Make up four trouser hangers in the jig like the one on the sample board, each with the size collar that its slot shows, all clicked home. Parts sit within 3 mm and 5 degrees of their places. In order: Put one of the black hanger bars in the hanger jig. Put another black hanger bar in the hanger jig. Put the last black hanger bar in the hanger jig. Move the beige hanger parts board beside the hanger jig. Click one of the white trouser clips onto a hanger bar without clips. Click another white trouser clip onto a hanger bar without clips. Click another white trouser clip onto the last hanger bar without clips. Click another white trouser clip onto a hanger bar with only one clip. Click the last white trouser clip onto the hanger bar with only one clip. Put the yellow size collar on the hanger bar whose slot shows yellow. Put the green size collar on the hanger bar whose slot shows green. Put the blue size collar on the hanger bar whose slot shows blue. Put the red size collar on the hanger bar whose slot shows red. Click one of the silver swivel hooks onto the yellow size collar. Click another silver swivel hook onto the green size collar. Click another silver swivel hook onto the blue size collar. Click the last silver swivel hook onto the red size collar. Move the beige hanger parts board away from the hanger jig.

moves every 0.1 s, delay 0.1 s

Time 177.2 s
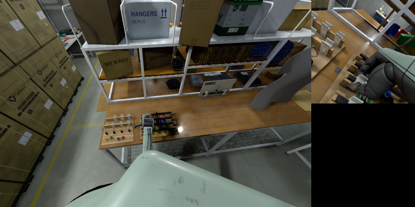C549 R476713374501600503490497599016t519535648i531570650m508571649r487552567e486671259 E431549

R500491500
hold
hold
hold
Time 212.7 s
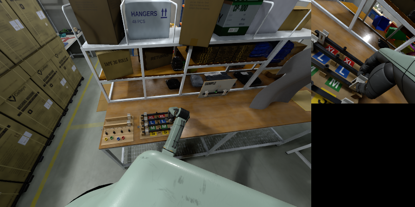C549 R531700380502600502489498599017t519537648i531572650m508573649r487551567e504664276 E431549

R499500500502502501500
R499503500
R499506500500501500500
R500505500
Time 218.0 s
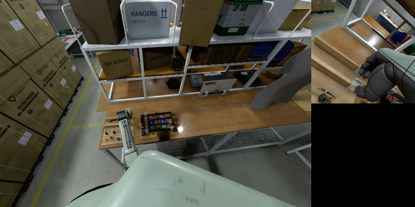C549 R435707382502600502489499599033t519530648i531582650m508582649r487548580e473666273 E431549

R502514501t500504501i500494500m500496501
R503516500t500504500i500494500m500495500
R502514500t500506500i500494500m500494500
R501509500t500506500i500494500m500494500
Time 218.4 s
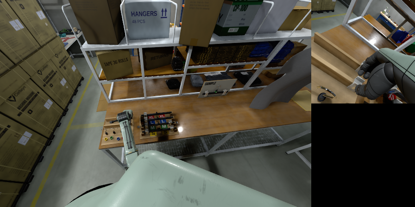C549 R436713382502600501489499599025t519533649i531576650m508578650r487548580e473666272 E431549

Rt500500499i500494500m500495500
R500500500t500499499i499499499
Rt501513497i499494498m499495498r500500499
Rt502524493i498490496m499492496r500500496
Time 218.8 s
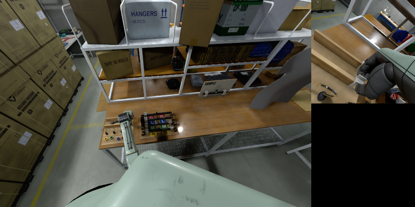C549 R436714382502600502489499599021t519533649i531573650m509573650r487548580e474666272 E431549

Rt503531490i498486495m499488494
Ri497485495r500500496
Rr500500497
R500498500r500500497
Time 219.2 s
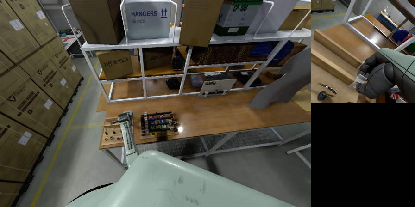C549 R436714382502600502489499599017t519537648i531573650m508573650r487548575e474666272 E431549

R500489500r500500497
R500478501r500501497
R499467501
R501461502r500501497
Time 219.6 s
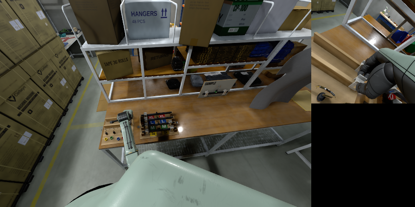C549 R436707382502600502489498599017t519537648i530573650m508573650r487549571e473665274 E431549

R515463504
R531469505
R543476506r500502499
R549483507
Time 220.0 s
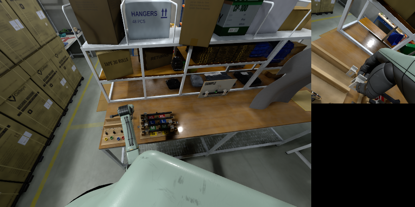C549 R445692384502600502489498599017t519537648i530573650m508573650r487550569e476664277 E431549

R551490507
R551493508
R550495509
R549496508
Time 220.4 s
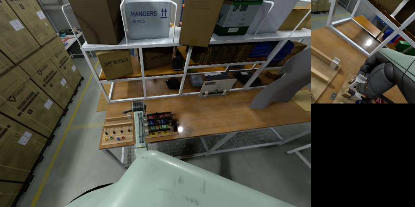C549 R467687387501600502489498599017t519537648i530573650m508573650r487552568e484664280 E431549

R550497506
R552497505
R551499505
R550502507
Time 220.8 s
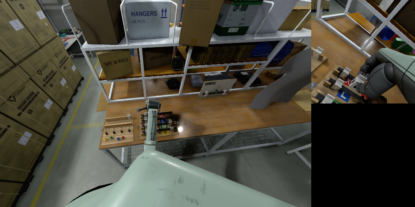C549 R490686390501600502489499599017t519537648i530573650m508573650r487552568e492662283 E431549

R549503508
R550505508
R549508507
R546512504
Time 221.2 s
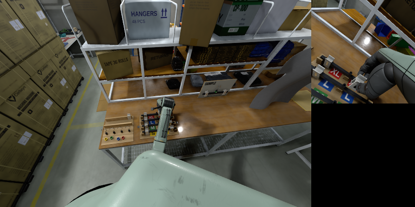C549 R513688393501600501489499599017t519537648i530573650m508573650r487552568e501659287 E431549

R538516504
R529520504
R517519503
R506517501
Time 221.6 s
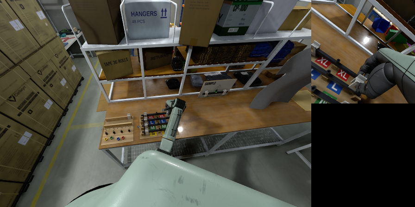C549 R528696395501600501489499599017t519537648i530573650m508573650r487552568e507657288 E431549

R501510500
hold
Rt502527490r499500499
hold
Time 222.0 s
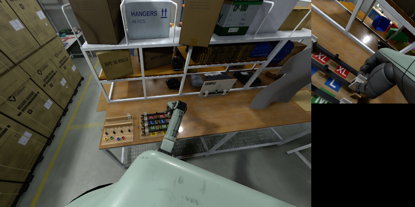C549 R529700395502600501489499599017t519537648i530573650m508573650r487552568e507657288 E431549

hold
R500500500501501501500
R500501500502501502500
R500505500
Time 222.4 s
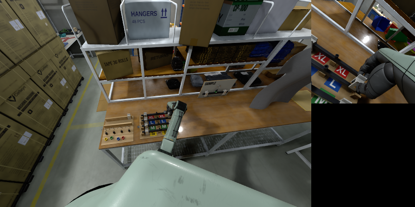C549 R529700395501600503490498599017t519537648i530573650m508573650r486552567e507657287 E431549

R500508500
R500505500
R500501500
hold
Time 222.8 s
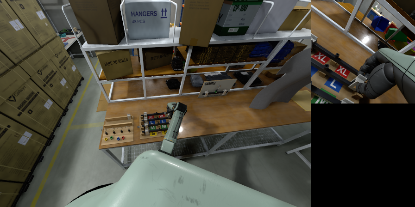C549 R529702395500600503490497599017t519537648i530573650m508573650r486552567e506658287 E431549

hold
R500508499501500501500
R500516498502501501500
R500520498
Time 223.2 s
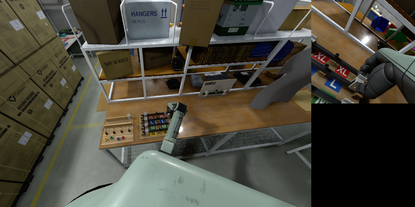C549 R529705395499600504490496599017t519537648i530573650m508573650r486552567e506659286 E431549

R499520499
R499517500
R499512500
R499507499
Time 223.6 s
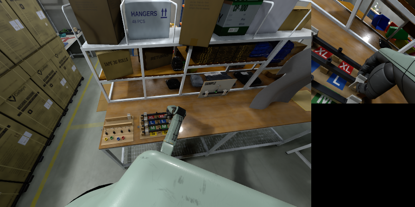C549 R529712395499600505491495599017t519537648i530572650m508573650r486552567e506659285 E431549

hold
hold
R499501500t502514496i499492497m500493497
R500496500t500501500i500500501m500500501
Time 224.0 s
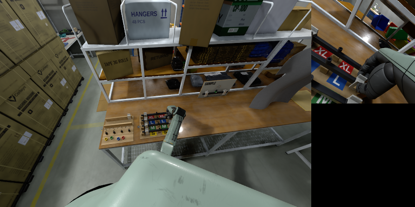C549 R529712395499600505491495599017t518537648i530572650m508573650r486552567e506659285 E431549

R500496500t500499500i500501500m500501500
hold
Rt500500499i500501499m500501499
hold
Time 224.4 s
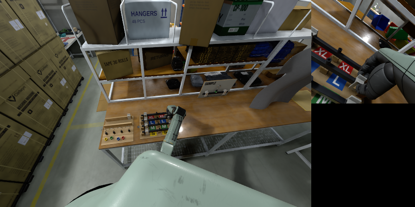C549 R529711395499600505491495599021t518535648i531574651m508575650r486552567e506659285 E431549

Rt500496500i500505500m500505500r500500501
R500497500t501493501i500508500m500507500r500498506
R499487500r501497508
R495478500t501498500r501497508
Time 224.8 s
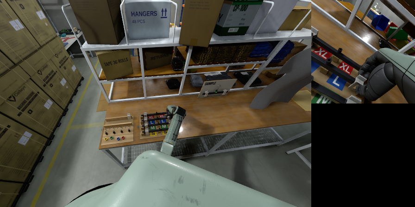C549 R529710395499600505491495599032t519530649i531581650m508581650r486550571e506659285 E431549

R483474499t500501500i500501500r501499506
R471475499r500500504
R460480501499499499500i500499500
R452486503
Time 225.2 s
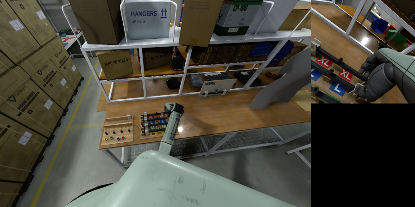C549 R519699395500600505491495599034t519530649i531583650m508583650r487548578e501660284 E431549

R449490503r500500501
R449491503499500500500
R449493502
R449496501
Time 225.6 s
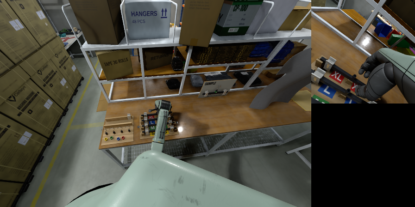C549 R497694396501600504490496599034t519530649i531582650m508583650r487548580e492661284 E431549

R449497502
R449497504499500500500
R449498504
R448501504500499500500
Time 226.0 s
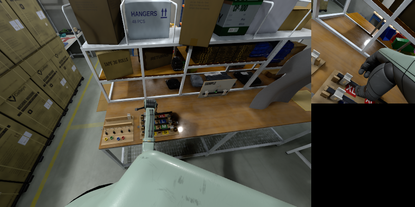C549 R474693398501600503490497599034t519530649i531582650m508583650r487548580e484661286 E431549

R447504504500499500500
R448506503
R450510502499500499500
R452512502
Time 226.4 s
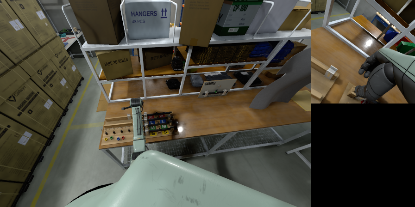C549 R451695399502600502490498599033t519530649i531582650m508583650r487548580e475659289 E431549

R459515502
R468518502
R482519501
R494517499
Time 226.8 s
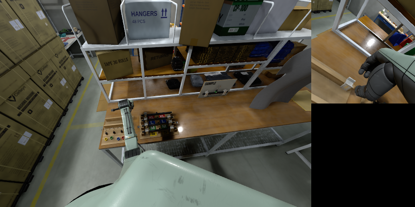C549 R434702401503600501490499599033t519530649i531582650m508583650r487548580e469657290 E431549

R499510499
hold
hold
hold
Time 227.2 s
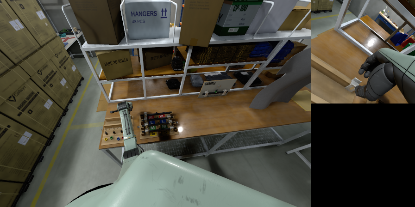C549 R433706401502600502490499599033t519530649i531582650m508583650r487548580e469657290 E431549

R499508500t500502500i500497500m500498500
R499516501t500505500i500494500m500495500
R499518501500499500500t500505500i500494500
R499516501t500505500i500494500m500495500
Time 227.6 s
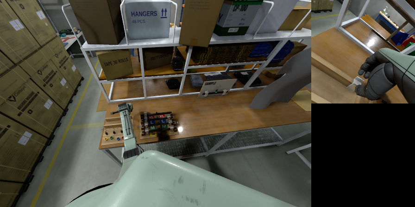C549 R433712401502600501489499599025t519534649i531577650m508579650r487548580e469657290 E431549

R500509500t500499500i500494500m500495500
Rt500499500i500494500m500495500
R500500499i500499499m500495500
Rm500495500
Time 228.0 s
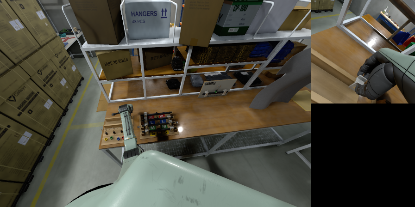C549 R433714401502600502489499599021t519532649i531572651m508573650r487548580e469657290 E431549

Rt500503499i500497499m500500499
Rt501513497i499491498m499496498r500500499
Rt502523494i498487497m499491496r500500496
R500500500t503529490i497484494m499487494
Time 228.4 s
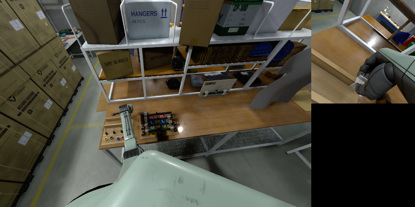C549 R433714401502600502489499599018t519535648i531571650m508572650r487548578e469657290 E431549

R500498500r500500496
R500490500i497484494m499487494r500500497
R499479501r500500497
R497468501r500501497
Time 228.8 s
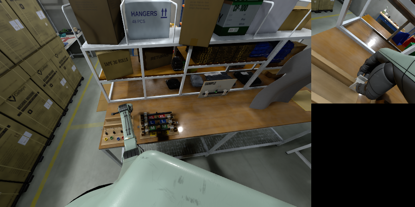C549 R433710401502600502489499599017t519536648i531571650m508572649r487548573e469657290 E431549

R500461500
R515462502t503527491r500501497
R533468504
R545475505i497483494r500501497
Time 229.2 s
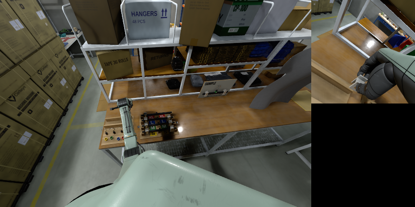C549 R439694402502600502489498599017t519536648i531571650m507572649r487550570e471656292 E431549

R550482504
R552488504
R552491505r500501499
R551494506
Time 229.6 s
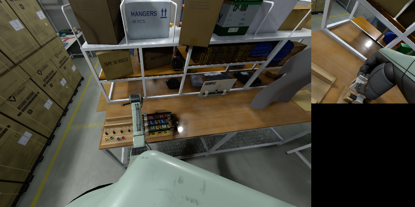C549 R462687403502600502489498599017t519536648i531571650m507572649r487551568e480657293 E431549

R550496507
R550497507
R550497506
R549498505
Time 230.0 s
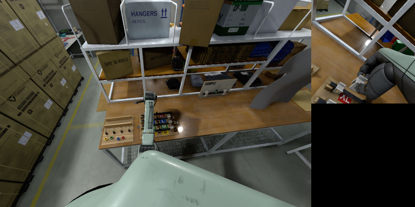C549 R484686406502600502489499599017t519536648i531571650m507572649r487551567e489655295 E431549

R549500504
R549501504
R549503504
R549507504
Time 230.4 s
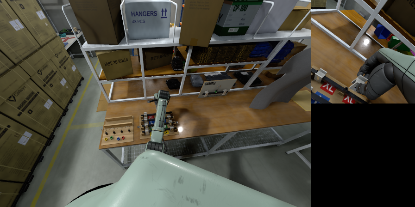C549 R507687408502600501489499599017t519536648i531571650m507572649r487551567e499652298 E431549

R547512504
R541517504
R532519503
R519520502
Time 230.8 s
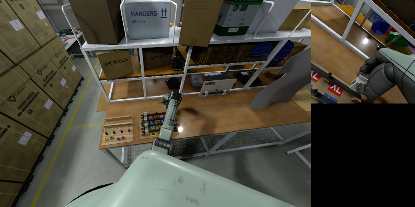C549 R525694409502600501489499599017t519536648i531571650m507572649r487551567e507648300 E431549

R506518501
R500510501
hold
R500499500
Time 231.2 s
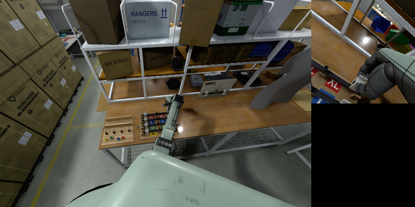C549 R527699410502600501489499599017t519536648i531571650m507572649r487551567e508648300 E431549

hold
hold
R500502499501501502500
R500504499501502504500
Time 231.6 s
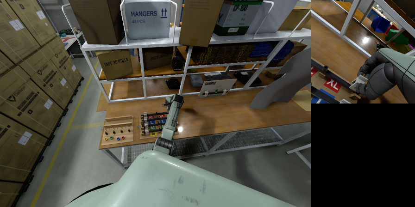C549 R527699410501600502489498599017t519536648i531571650m507572649r487551567e508649300 E431549

R500507499500502504500
R500509499
R500506500i497482493m500488495
R499502500
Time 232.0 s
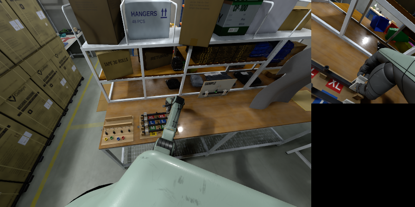C549 R527702410497600502491498600017t519536648i531571650m508572649r487551567e508649299 E431549

hold
hold
hold
R501509500501500499500
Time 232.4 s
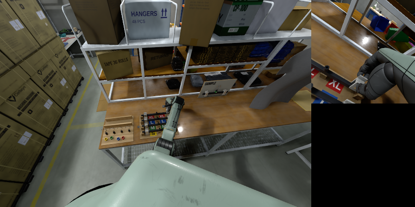C549 R526702410497600502491498600017t519536648i531570650m508572650r487551567e508649299 E431549

R501519500501501498500
R500522500
R500520500
R500516500
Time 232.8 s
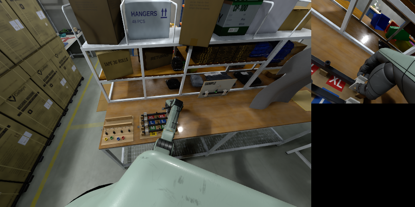C549 R527711410499600503492497600017t519536648i531570650m508572650r487551567e508649299 E431549

R501512500
R501509499
hold
R501509500
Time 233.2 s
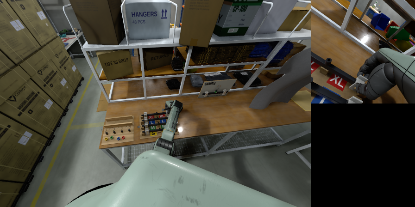C548 R527712411499600504492496600016t519535648i531570650m508571649r487551567e508649300 E431549

hold
Rt503521494i498487495m499492497
R500505500t501507499i499496499m500497499
R500502500t500499500i500501500m500501500
R500501500
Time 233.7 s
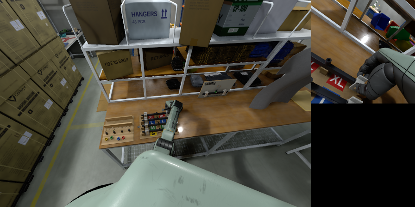C548 R527712411499600503492497600018t519534649i531570650m508571649r487551567e508649300 E431549

R500501499i500501500m500501500
Rt500500499i500501500m500501500
Rt500498500i500503500m500503500
Rt500495500i499508500m500508500r500499503
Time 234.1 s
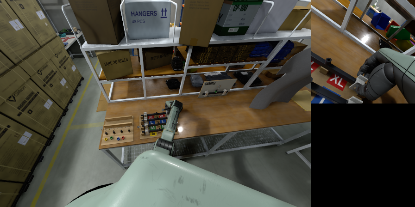C549 R527712410499600503492497600021t519532648i531572650m508573650r487551567e508649299 E431549

Rt501496500i500509499m500506500r500497507
Rt501499500i500506500r500497508
R500498500t501502500i500502500r500499507
R501488499t500503500r500500505
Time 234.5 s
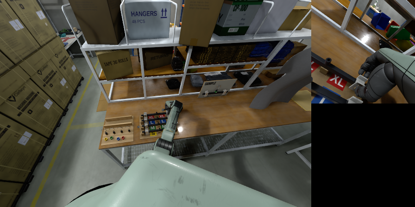C549 R527712410499600503492497600032t519529648i531581650m508580649r487548575e508649299 E431549

R499478498
R488476489500498500500r500500502
R475478479500496500500
R466483471500491500500
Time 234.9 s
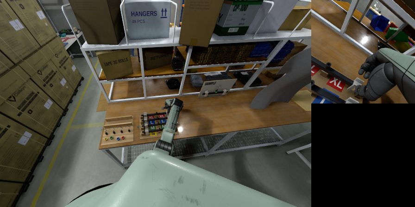C549 R523704406499600504490496599030t519531648i531580650m508580649r487548579e505654293 E431549

R461488467501486500500
R462492469501483500500
R466494473500482500500
R470495478500481500500
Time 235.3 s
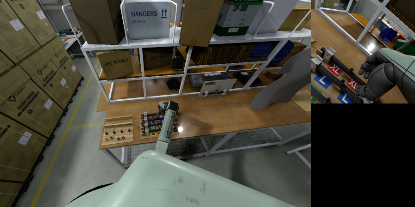C549 R507698393500600506469494595030t519531648i531580650m508580649r487548579e499661283 E431549

R471497482500481501500
R471498482500481501500
R471499482500481500500
R471499482500481500500
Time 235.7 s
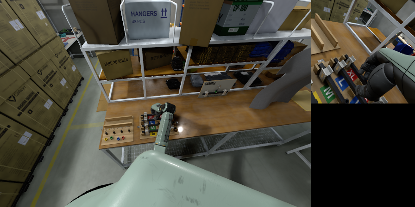C549 R494697384499600507444494582030t519531648i531580650m508580649r487548579e497663280 E431549

R472500482500481500500
R472500483501481500500
R471498484501481500500
R470497484500481500500
